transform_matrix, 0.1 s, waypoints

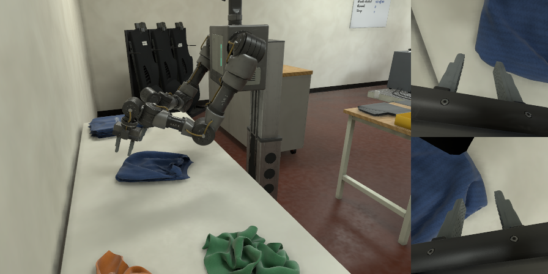R 545 8 948, 41 -4 -91, 76 -53 37, 45. L 596 150 936, 30 -7 -95, -92 23 -31, 45. Base. Camera 458 1355 1446, -17 -91 -36, -98 20 -2
right matrix: 0.497 0.764 0.412 0.545 0.846 -0.531 -0.036 0.008 0.191 0.367 -0.910 0.948; gripper: 0.045
left matrix: -0.240 -0.923 0.301 0.596 -0.971 0.229 -0.073 0.150 -0.001 -0.310 -0.951 0.936; gripper: 0.045
base: 0.000 0.000 0.000

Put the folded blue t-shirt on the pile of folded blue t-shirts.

right matrix: 0.303 0.894 0.329 0.549 0.952 -0.299 -0.065 -0.026 0.040 0.333 -0.942 0.938
left matrix: -0.240 -0.923 0.301 0.597 -0.971 0.229 -0.073 0.150 -0.001 -0.310 -0.951 0.937
base: 0.001 0.000 -0.001
